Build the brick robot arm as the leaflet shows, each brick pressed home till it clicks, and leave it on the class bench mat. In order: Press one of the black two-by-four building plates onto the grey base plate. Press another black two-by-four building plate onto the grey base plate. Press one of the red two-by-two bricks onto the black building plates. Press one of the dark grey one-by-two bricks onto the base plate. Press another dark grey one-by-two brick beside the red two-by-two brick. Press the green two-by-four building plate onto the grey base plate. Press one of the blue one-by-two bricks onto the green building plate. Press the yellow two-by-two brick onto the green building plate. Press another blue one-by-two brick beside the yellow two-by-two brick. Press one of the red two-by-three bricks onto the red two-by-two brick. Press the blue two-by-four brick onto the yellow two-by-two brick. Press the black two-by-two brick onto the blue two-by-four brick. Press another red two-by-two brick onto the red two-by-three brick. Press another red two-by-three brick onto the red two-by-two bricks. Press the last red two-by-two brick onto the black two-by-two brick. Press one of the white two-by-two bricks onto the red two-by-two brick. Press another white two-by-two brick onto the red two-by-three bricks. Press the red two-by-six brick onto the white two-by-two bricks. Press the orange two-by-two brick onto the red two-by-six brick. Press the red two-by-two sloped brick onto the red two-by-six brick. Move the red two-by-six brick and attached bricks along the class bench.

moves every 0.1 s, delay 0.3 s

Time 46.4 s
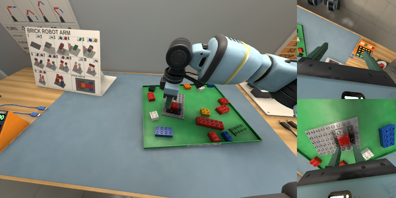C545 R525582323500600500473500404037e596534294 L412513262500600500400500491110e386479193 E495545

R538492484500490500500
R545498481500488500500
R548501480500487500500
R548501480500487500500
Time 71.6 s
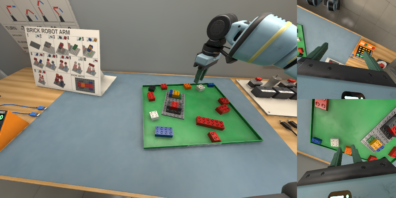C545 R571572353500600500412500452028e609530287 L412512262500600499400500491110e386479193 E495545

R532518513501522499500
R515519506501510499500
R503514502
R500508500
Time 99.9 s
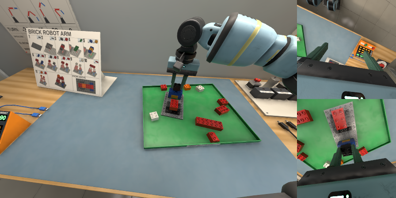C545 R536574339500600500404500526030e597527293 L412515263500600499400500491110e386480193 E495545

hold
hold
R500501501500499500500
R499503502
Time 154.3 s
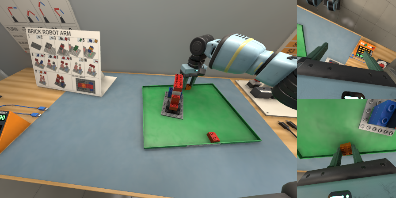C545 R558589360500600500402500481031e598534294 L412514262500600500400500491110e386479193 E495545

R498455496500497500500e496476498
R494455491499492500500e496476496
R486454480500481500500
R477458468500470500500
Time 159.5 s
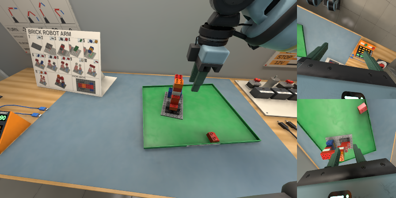C545 R543552311500600501489501401041e612520284 L412515263500600500400500491110e386479193 E495545

R529531464499489499500
R526541467499490500500
R520545475500492500500
R512546485
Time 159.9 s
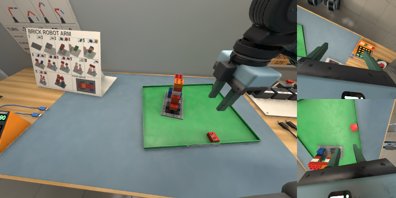C545 R556559295500600500506500400041e627525273 L412514263500600500400500491110e386479193 E495545

R505539494499498500500e508515491
R501528499e504508496
R500516500
R500508500
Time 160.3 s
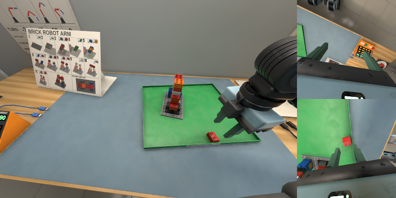C545 R562578287500600500513500401041e635535265 L412514263500600500400500491110e386479193 E495545

hold
R500501500
hold
hold
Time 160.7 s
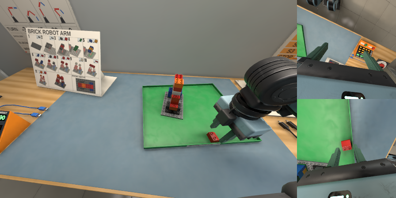C545 R562582287500600500514500401041e635536264 L412514262500600500400500491110e386479193 E495545

hold
R500504500
R501508500
R501510500
R500509500
R500507500
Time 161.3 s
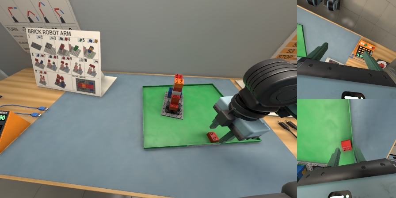C545 R562584287500600500514500401041e635536264 L412514262500600500400500491110e386479193 E495545

R500504500500501500460
R500502501
hold
hold
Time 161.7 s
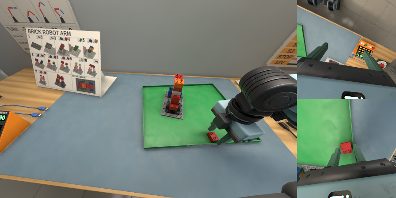C545 R562587287500600500513500401040e636538264 L412514262500600500400500491110e386479193 E495545

R500499500
R499493501500499500500
R498484504500497500500
R492471515500490500500
R486460528500482500500
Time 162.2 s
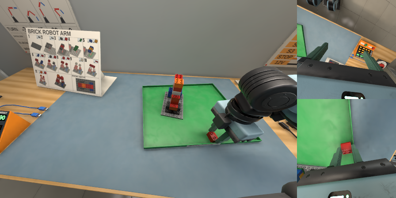C545 R562587287500600500513500401030e635537264 L412514262500600500400500491110e386479193 E495545

R481454538500476500500e473480529
R479454543500473500500e468479531
R478454545501472500500e466475527
R478456546501471500500e464470523
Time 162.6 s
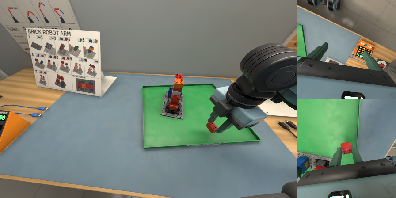C545 R558573296500600500532500405030e628531273 L412514262500600500400500491110e386479193 E495545

R478462546501471499500e462470520
R478471547501471499500e460474518
R478484550501471500500e459484518
R479495550502472500500
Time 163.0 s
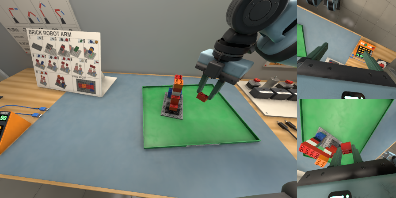C545 R548554316500600499569500427030e612520284 L412515263500600499400500491110e386479193 E495545

R482503543502476500500
R486506532501482500500
R493510515501490500500
R498512502501496500500
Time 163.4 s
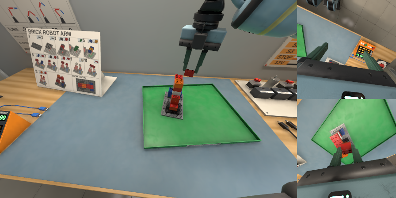C545 R539547337500600499593500462030e594516291 L412514263500600499400500491110e386479193 E495545

R500510499
R500507500
hold
R500503500
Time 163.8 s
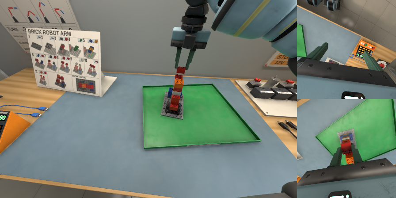C545 R536551342500600500597500475030e591518293 L412514263500600500400500491110e386479193 E495545

hold
hold
hold
R500503499
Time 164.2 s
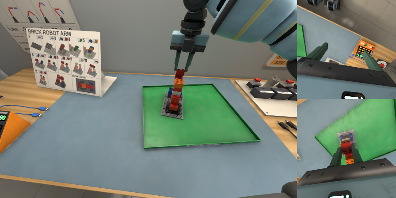C545 R536553342500600500597500475030e592519293 L412514263500600500400500491110e386479193 E495545

R499506499
R499506499
R499504498
R500503498
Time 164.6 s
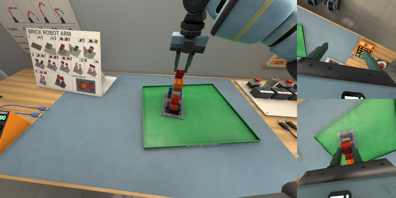C545 R536554342500600500597500475030e592520293 L412514263500600500400500491110e386479193 E495545

hold
R500502500
R499503500
R500508500e501500500
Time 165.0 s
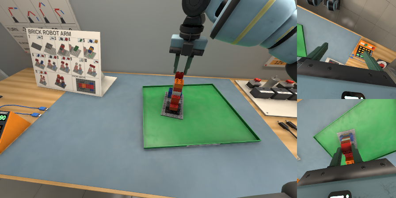C545 R536555341500600500597500475030e593520293 L412514263500600500400500491110e386479193 E495545

R500513500
R500513500
hold
R500507500
R500503500
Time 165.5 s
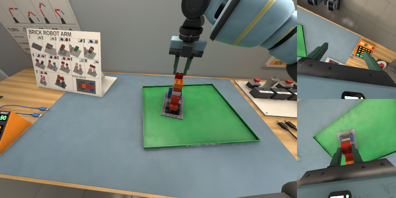C545 R536557342500600501597500475031e593520294 L412515263500600500400500491110e386480194 E495545

R500502500
hold
hold
R500500500500500500500
